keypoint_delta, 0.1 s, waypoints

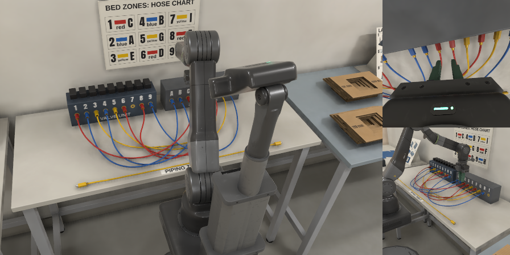R 72 895 1281, 0 100 0, 97 0 23, 25. Base. Camera 1006, 4 65 76, 100 -6 0

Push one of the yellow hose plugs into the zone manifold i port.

R578499459499499514501499487 B500500500
